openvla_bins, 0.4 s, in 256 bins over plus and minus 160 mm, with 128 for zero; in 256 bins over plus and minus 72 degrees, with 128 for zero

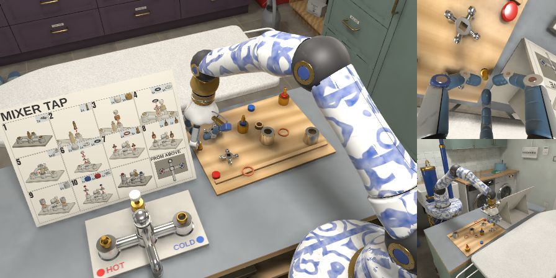R -27 2 1099, -9 70 71, -97 11 -23, 23, tips 0 -19 133, 17 10 133, -17 10 133. Base. Camera 853, -3 -68 -73

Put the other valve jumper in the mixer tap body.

127 140 140 125 116 128 41 128 128 128 128 128 128 128 128 128 128 128 128
